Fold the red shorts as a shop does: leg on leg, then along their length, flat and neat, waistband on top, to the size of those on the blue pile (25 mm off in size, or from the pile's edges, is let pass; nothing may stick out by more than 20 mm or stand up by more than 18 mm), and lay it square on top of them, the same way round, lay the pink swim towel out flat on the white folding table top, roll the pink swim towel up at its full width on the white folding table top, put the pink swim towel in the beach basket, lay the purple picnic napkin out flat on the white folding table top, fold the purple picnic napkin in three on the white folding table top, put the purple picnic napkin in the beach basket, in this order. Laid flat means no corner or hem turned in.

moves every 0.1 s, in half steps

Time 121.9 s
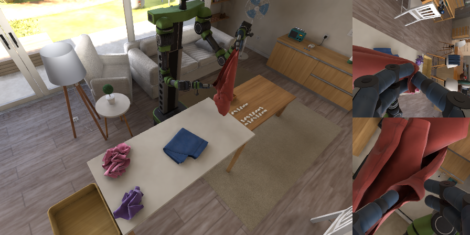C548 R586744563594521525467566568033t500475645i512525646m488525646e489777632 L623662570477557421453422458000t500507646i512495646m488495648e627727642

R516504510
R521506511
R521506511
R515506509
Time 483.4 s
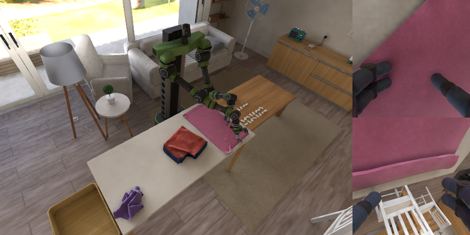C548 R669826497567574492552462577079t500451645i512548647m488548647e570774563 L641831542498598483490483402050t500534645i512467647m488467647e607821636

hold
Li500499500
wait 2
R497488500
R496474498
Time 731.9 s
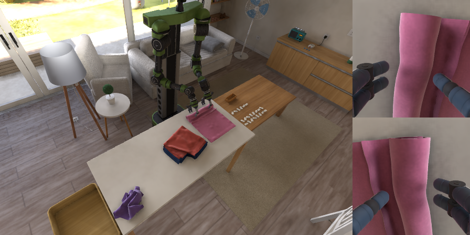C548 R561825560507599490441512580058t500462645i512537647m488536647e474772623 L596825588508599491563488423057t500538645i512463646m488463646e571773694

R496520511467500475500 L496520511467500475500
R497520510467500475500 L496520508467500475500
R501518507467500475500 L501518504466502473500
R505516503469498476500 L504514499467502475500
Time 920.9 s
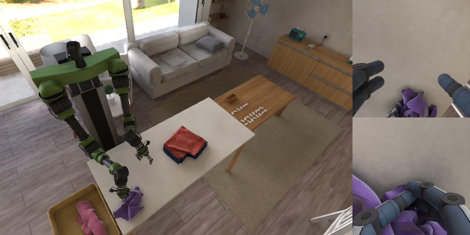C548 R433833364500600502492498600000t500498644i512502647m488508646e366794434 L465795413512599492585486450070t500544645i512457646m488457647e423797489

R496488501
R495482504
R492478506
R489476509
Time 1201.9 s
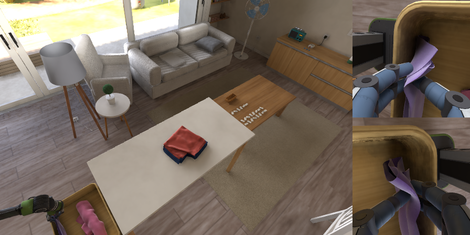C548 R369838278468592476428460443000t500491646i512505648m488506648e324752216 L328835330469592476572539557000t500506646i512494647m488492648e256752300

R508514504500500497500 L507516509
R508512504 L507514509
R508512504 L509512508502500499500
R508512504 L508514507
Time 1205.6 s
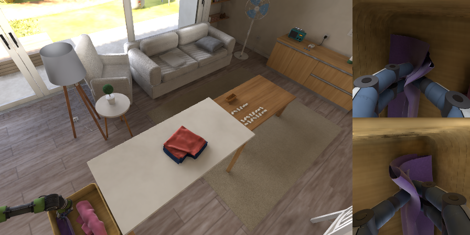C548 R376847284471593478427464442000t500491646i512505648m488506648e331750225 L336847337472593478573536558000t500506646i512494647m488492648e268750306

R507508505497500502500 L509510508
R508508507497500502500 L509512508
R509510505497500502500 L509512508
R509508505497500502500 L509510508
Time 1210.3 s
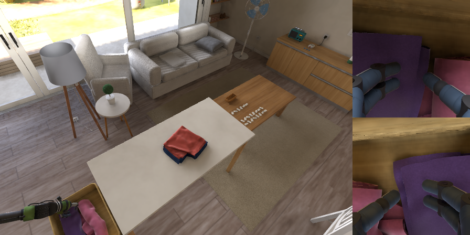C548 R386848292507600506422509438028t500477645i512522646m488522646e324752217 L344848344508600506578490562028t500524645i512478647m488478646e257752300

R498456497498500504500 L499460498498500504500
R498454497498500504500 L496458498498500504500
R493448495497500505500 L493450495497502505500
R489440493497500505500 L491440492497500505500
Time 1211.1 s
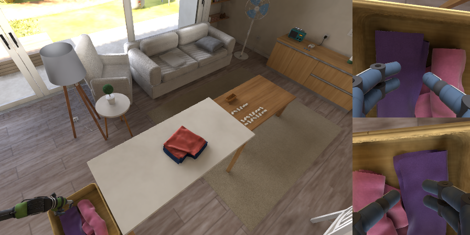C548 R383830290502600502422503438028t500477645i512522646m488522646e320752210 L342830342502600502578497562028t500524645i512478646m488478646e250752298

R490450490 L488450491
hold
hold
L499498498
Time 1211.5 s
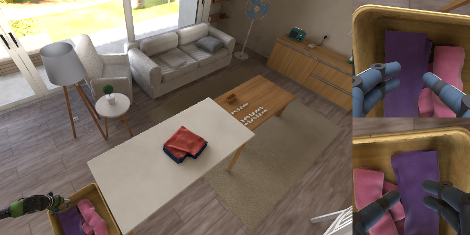C548 R382824289500600501421500438028t500477645i512522646m488522646e319752209 L340824341500600500578500562028t500524645i512478646m488478646e248752297

hold
hold
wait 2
R489466489498500501500t500496500i500504500m500504500 L484466492498500501500t500503500i500496500m500496500
R477434477497500502500t500488500i500512500m500512500 L469434484497500502500t500512500i500488500m500487500
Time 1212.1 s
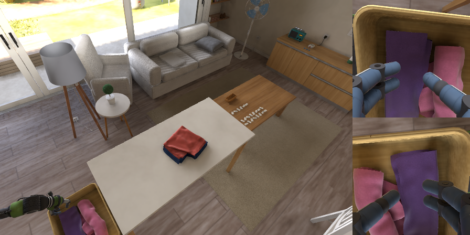C548 R382822288499600500421499438032t500475645i512524646m488524647e318752209 L340822340500600500578500562031t500525645i512476647m488477646e248752297

R467406468495500504500t500480500i500520500m500520500 L457406478495500504500t500520500i500480500m500480500
R461398460497500505500t500475500i500525500m500525500 L455398475497500505500t500525500i500474500m500474500
R461396460497500505500t500474500i500526500m500526500 L453396473497500505500t500526500i500473500m500474500
R462400461497500505500 L453398473497500505500
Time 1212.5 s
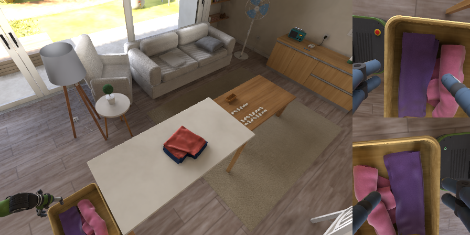C548 R376806282497600498421497438087t500447646i512551647m488551647e314751202 L332806336498600498578503562087t500553646i512448647m488449647e241751294

R460410463495500507500 L452410472495500507500
R459422461495500507500 L451424467495500507500
R454430458495500507500 L450432466495500507500
R454434458494500505500 L447436465m500499500
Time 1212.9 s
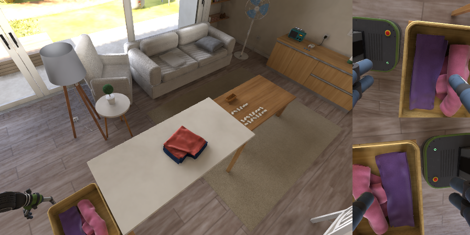C548 R369793276494600496422493438099t500441646i512557647m488557647e311750198 L325793331495600496578507562099t500559646i512442647m488443647e235750292

R452436456494500505500 L447438465497500505500
R455442459 L450442466497500505500
R468458469498500504500 L465458474497500505500
hold
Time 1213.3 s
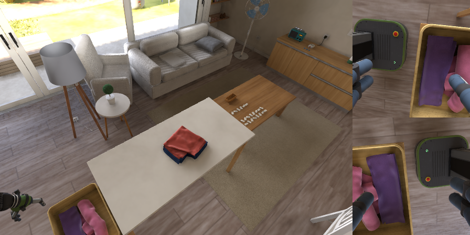C548 R363784270492600494422490438099t500441646i512558647m488558647e308749192 L317785326493600494578509562100t500559646i512442647m488442647e229749290

hold
R499498498498500501500 L499498498
hold
hold
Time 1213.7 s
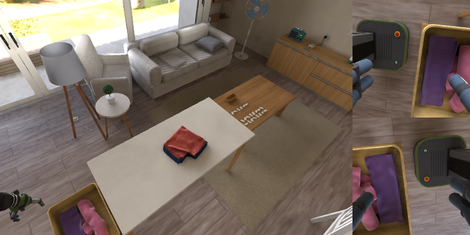C548 R362784270491599494422489439099t500441646i512558647m488558647e308749192 L317784326492599494578510562100t500559646i512442647m488442647e229749290

hold
hold
hold
hold
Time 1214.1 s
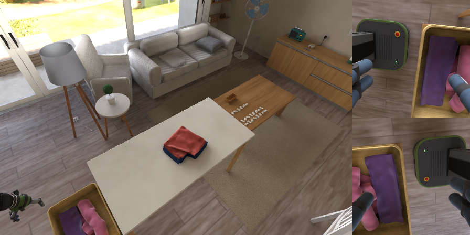C548 R362784270491599494422489439099t500441646i512558647m488558647e308749192 L317784326492599494578510562100t500559646i512442647m488442647e229749290

hold
hold
hold
hold
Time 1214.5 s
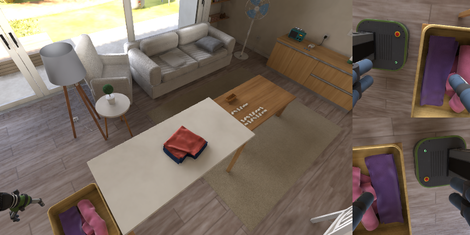C548 R362784270491599494422489439099t500441646i512558647m488558647e308749192 L317784326492599494578510562100t500559646i512442647m488442647e229749290

hold
hold
hold
hold
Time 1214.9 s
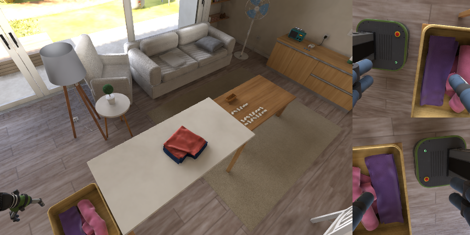C548 R362784270491599494422489439099t500441646i512558647m488558647e308749192 L317784326492599494578510562100t500559646i512442647m488442647e229749290

done
